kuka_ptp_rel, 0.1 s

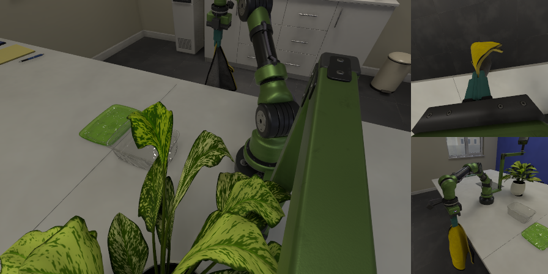R joints 56 48 4 47 -32 96 -172, 336 -470 182, 5 -6 -100, -100 0 -5, 3. Camera 12 426 548, 27 -64 -71, -92 -39 0

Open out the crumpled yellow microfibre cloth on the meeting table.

GRIP(0.3)
